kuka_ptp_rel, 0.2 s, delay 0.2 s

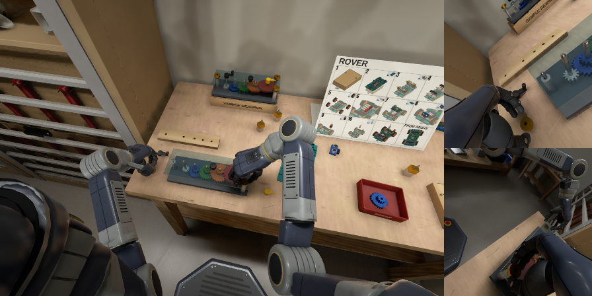R joints -38 28 30 83 25 -111 -90, 404 6 84, 0 0 -100, -34 94 0, 17, tips 15 31 124, 23 63 125, 6 62 124, -10 40 63, -21 39 57. L joints 92 -2 -56 104 21 -72 -38, 412 345 33, 0 0 -100, -100 1 0, 34, tips 15 -23 125, 24 -71 125, 6 -72 126, -10 -40 66, -21 -39 60. Torso joints 655. Base. Head 12 55. Camera 104 16 685, 56 12 -82, 21 -98 0

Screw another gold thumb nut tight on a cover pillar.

R: PTP_REL {A1 -4.33, A2 -4.27, A3 3.51, A4 6.00, A5 -0.46, A6 6.84, A7 11.48}
R: GRIP(2.2)
R: SET_thumb({thumb_x -0.2, thumb_y -2.0, thumb_z 1.0})
R: SET_index({index_x 0.2, index_y 1.5, index_z 1.4})
R: SET_middle({middle_x 0.1, middle_y 1.9, middle_z 1.5})
R: SET_ring({ring_x 0.0, ring_y -0.1, ring_z -1.4})
R: SET_little({little_x -0.7, little_y 0.0, little_z -1.1})
L: PTP_REL {A1 -0.01, A2 0.02, A3 -0.01, A4 -0.07, A5 0.01, A6 0.06, A7 0.00}
L: GRIP(33.9)
